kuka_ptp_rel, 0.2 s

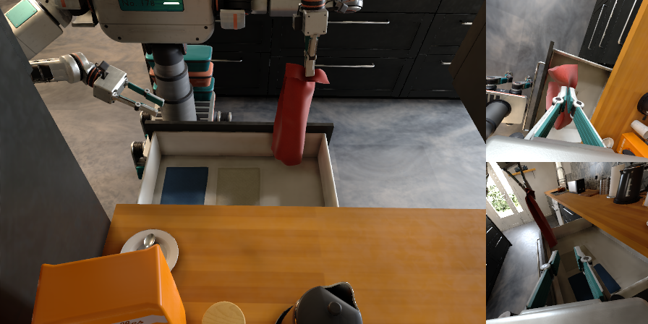R joints 61 46 -70 134 -129 39 3, 431 31 1036, 23 90 -36, 97 -26 -2, 36. L joints 126 88 -89 122 160 -147 10, 385 505 1144, 20 7 -98, 97 9 21, 3. Torso joints 285. Camera 1275 317 1791, -63 -1 -77, -1 100 0

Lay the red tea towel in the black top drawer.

R: PTP_REL {A1 0.01, A2 0.03, A3 -0.02, A4 -0.08, A5 0.17, A6 -0.10, A7 -0.11}
L: PTP_REL {A1 -0.60, A2 1.34, A3 0.03, A4 1.30, A5 1.70, A6 -1.82, A7 3.19}
L: GRIP(5.9)
